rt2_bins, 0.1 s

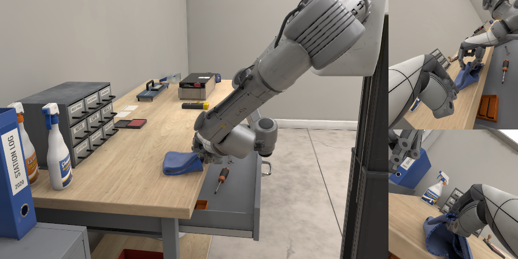R 489 152 231, 74 11 -67, 66 11 74, 4, tips 17 41 134, 26 61 135, 7 60 135, -11 45 63. L 441 299 256, 28 -38 -88, -52 72 -47, 0, tips 23 -48 87, 19 -52 135, 7 -47 80, -11 -43 71. Camera 282 1288 688, 18 -93 -32, -98 -18 -3

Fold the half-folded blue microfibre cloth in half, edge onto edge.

0 128 128 128 128 128 128 252 128 127 128 128 129 129 128 128 128 128 128 129 128 128 128 128 128 128 255 128 128 128 128 128 128 128 128 128 128 128 128
